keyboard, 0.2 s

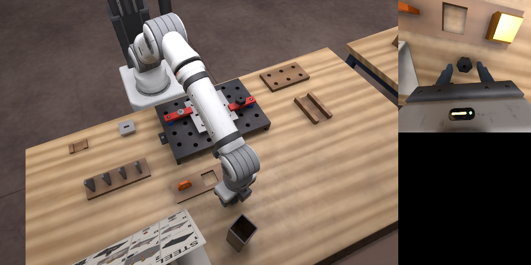R 68 708 238, 0 100 0, 79 0 61, 58. Base. Camera 1522, -4 83 55, 100 5 0

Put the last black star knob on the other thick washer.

> f11
